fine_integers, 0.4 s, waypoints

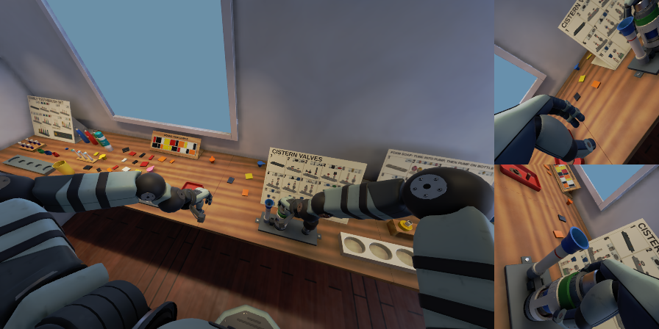R 518 -28 122, 0 0 -100, 86 51 0, 48, tips 13 9 105, 18 70 105, 3 70 105, -11 66 102. L 419 274 193, 0 0 -100, -100 8 0, 28, tips 13 -19 105, 20 -59 105, 5 -60 105, -8 -34 55. Base. Head 16 44. Camera 132 23 753, 69 20 -70, 28 -96 0
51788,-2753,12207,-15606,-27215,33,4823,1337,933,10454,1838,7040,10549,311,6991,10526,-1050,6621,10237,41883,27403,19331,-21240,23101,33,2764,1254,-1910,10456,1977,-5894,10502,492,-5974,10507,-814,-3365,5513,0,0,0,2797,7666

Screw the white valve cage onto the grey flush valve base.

51997,-2649,12148,-25971,-17633,87,3323,1418,3524,9965,1724,5492,10348,394,6068,10425,-1050,6321,10236,41910,27533,19271,-21251,23106,29,2755,1218,-1915,10458,1990,-5938,10502,495,-6037,10525,-816,-3373,5465,3,15,0,2795,7666
